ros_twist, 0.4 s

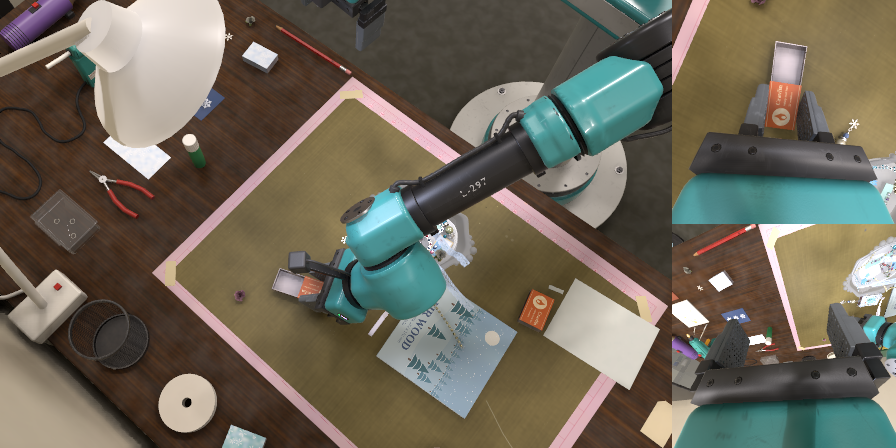R 628 -209 260, 0 0 -100, 0 100 0, 94. L 873 -7 28, 33 -52 -79, -89 -44 -9, 36. Camera 1017 180 899, -25 -26 -93, -71 70 0

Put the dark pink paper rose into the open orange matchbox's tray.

right_twist: {linear: {x: 0.000, y: 0.000, z: 0.000}, angular: {x: 0.00, y: 0.00, z: 0.00}}
right_gripper: {position: 0.094}
left_twist: {linear: {x: -0.012, y: -0.009, z: -0.003}, angular: {x: 0.01, y: -0.01, z: -0.04}}
left_gripper: {position: 0.030}
